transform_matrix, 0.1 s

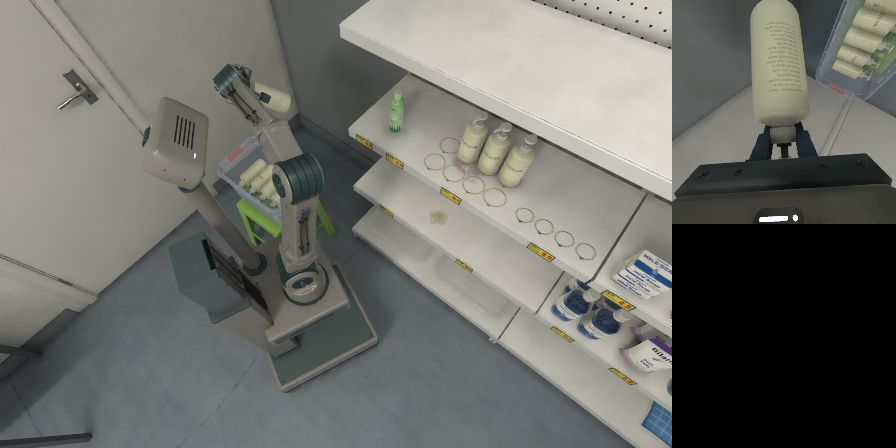R 148 534 1121, 16 70 -70, -64 -47 -61, 28. Base. Camera 83 -446 1890, 13 45 -88, 90 -43 -9
matrix: 0.753 -0.639 0.156 0.148 -0.540 -0.465 0.701 0.534 -0.375 -0.613 -0.696 1.121; gripper: 0.028
base: 0.000 0.000 0.000

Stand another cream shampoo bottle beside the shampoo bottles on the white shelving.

matrix: 0.610 -0.721 0.328 0.179 -0.691 -0.281 0.666 0.504 -0.388 -0.633 -0.669 1.154; gripper: 0.001
